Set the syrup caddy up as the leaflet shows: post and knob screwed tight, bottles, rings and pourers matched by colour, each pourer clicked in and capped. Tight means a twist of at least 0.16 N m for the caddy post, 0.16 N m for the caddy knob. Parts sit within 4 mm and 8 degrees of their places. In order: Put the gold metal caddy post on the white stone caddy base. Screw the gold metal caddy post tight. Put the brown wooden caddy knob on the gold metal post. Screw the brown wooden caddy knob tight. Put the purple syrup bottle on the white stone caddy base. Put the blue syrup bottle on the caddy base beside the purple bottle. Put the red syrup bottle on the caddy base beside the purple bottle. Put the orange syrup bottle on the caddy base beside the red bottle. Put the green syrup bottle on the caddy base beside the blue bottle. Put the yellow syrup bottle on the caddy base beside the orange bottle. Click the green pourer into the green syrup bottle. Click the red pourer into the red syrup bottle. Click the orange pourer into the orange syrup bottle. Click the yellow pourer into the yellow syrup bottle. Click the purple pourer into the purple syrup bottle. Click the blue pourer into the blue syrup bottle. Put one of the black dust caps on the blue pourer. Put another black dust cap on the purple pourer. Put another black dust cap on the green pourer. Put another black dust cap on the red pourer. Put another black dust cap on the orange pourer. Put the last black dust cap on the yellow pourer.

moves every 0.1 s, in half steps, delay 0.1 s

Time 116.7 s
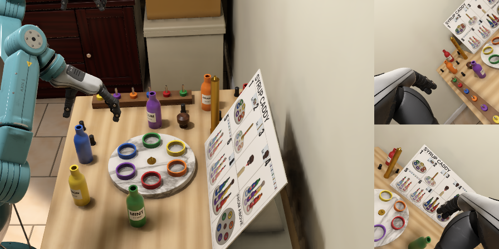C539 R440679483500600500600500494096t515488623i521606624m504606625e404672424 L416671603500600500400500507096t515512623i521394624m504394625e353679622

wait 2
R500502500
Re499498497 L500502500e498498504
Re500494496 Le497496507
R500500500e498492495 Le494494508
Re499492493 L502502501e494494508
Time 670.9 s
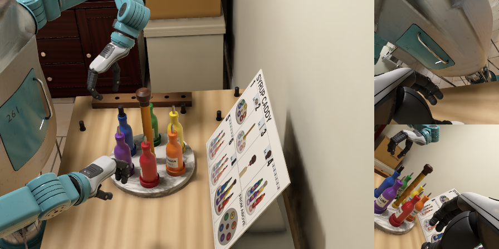C539 R453705449524591533555459573030t515524624i524569625m506569625e373662372 L437703538499600492574506567040t515481624i524426626m506426625e437654621

L450578541503512499500
L450582536499512502500
L450578536499512502500
L450574536502510501500
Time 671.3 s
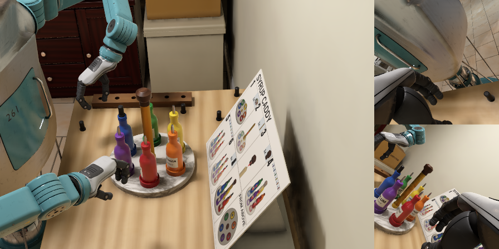C539 R453705449524591533556459573030t515524624i524569625m506569625e373662372 L426719547499600494580504560040t515481624i524426626m506426625e429658626

L451570535501508498500
L453560531500506500500
L457548526500504500500
L462536520
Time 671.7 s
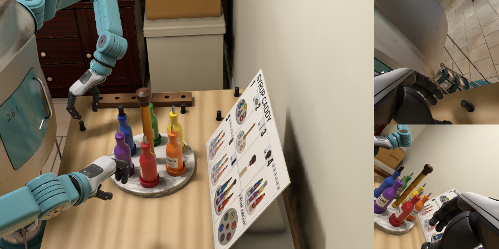C539 R453705449524591533555459573030t515524624i524569625m506569625e373662372 L416733554499600494583504555040t515481624i524426626m506426625e423661630

L468528516
L477520511
L488512508
hold
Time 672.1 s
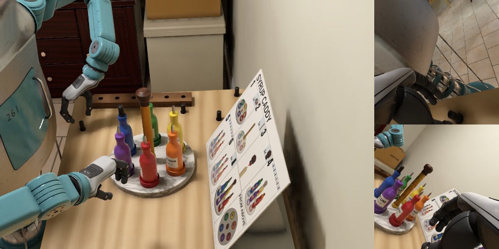C539 R453705449524591533555459573030t515524624i524569625m506569625e373662372 L410739557500600494584504555040t515481624i524426626m506426625e419662632

hold
L500500500
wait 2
L500506500
L502514501t501499500i500501500
L504522502502502501500t501495500i500503500m500502500
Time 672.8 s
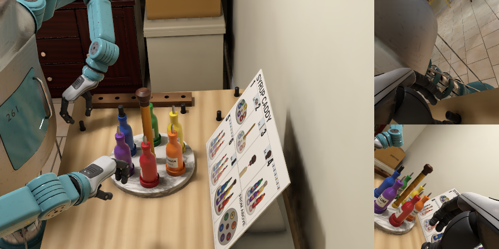C539 R453705449524591533555459573030t515524624i524569625m506569625e373662372 L410740557499600494584504555040t515481624i524426626m506426625e418662632

L506526501t500497500
L504526500t500497500
L502524501t500493499i499504499m500504499
L502520501t500499500i500501500m500501500e511502494
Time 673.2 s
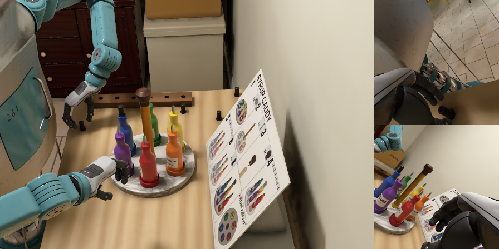C539 R453705449524591533555459573030t515524624i524569625m506569625e373662372 L411746558499600495584503554032t515476624i524429625m506428625e421665630

L500514500t500501500m500501500
L500508500
hold
hold
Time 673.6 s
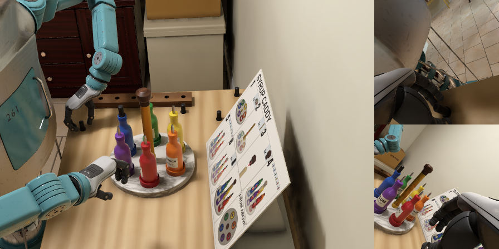C539 R453705449524591533555459573030t515524624i524569625m506569625e373662372 L411748558499600495584503554032t515476624i524430625m506429625e423665629

hold
L501496503t500496500i500504500m500505500
Lt500497500i500502500m500501500
L501496503t500499500i500502500m500501500
Lt500496500i500505500m500505500
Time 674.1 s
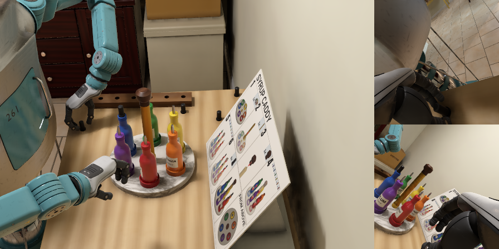C539 R453705449524591533555459573030t515524624i524569625m506569625e373662372 L411748558499600495584503554027t515474624i524432625m506431625e422665630

Lm500505500
Li500506500m500505500
Lt500496500i500506500m500505500
Li500506500m500505500
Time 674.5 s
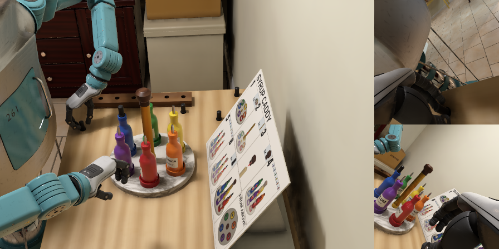C539 R453705449524591533555459573030t515524624i524569625m506569625e373662372 L411747558499600495584503554019t515471624i524438626m506436625e422664630

Lt500497500i500506500m500505500
Lt500496500i500506500m500505500
Lt500496500i500506500m500505500
Lt500498500i500506499m500505500
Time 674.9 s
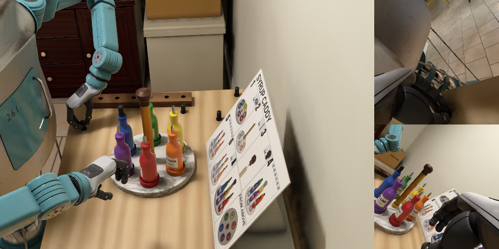C539 R453705449524591533555459573030t515524624i524569625m506569625e373662372 L411747558499600495584503554008t515467625i524445626m506443626e422664630

Lt500497499i499502499m500501499
Lt500492497i499503498m500502497
Lt501487496i498503498m500504497
hold
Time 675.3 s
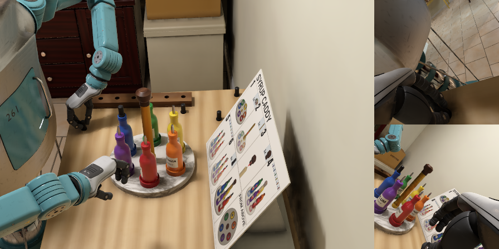C539 R453705449524591533555459573030t515524624i524569625m506569625e373662372 L411747558499600495584503554006t515466624i524447625m506443625e422664630

Lt501490497i499504499m499506498
Lm499507497
Lt500495498i499503499m500505498
Lm500505498
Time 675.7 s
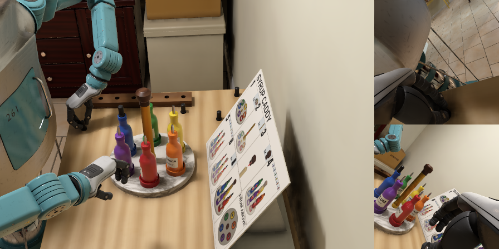C539 R453705449524591533555459573030t515524624i524569625m506569625e373662372 L411747558499600495584503554004t516464624i524447625m506443625e422664630

hold
Lt500493498i500502499
hold
L500498500
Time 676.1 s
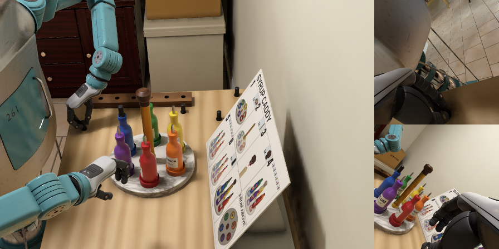C539 R453705449524591533555459573030t515524624i524569625m506569625e373662372 L411747558499600495584503554005t516465624i524448625m506443625e422664630

L501494498
L503486497
L506476496
L512468492500498500500
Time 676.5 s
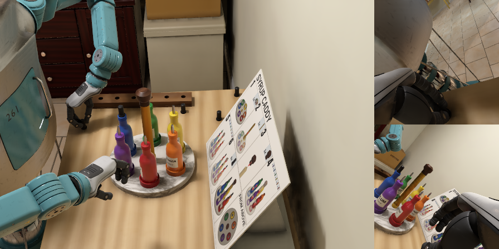C539 R453705449524591533555459573030t515524624i524569625m506569625e373662372 L411745558499600495584503554005t516465624i524448625m506443625e422664630

L522464486500496500500
L534462478500492500500
L547464469500488500500t499492498m500505498
L557462462499484502500
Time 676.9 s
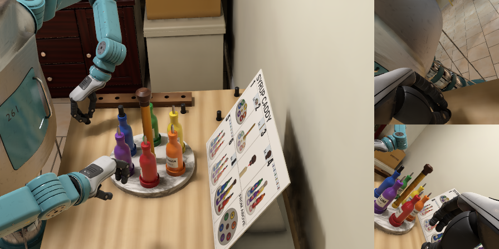C539 R453705449524591533555459573030t515524624i524569625m506569625e373662372 L417737554499600495582503558005t516465624i524448625m506443625e422662630

L565456455499480502500
L564448452500478500500m500506497
L556444451500474500500t499491497
L544440452500470500500t500490497i499503499m499507497e524480487
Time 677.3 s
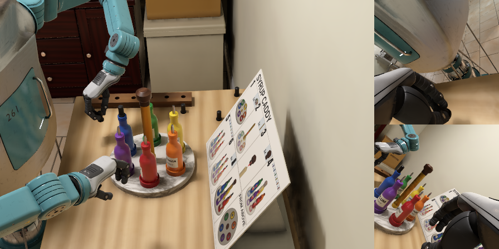C539 R453705449524591533556459573030t515524624i524569625m506569625e373662372 L430727545499600495572504569005t516465624i524448625m507443625e429661626

L532440455498468499500m499507497
L522438457498468499500
L516438461500466500500
L516438461500466500500
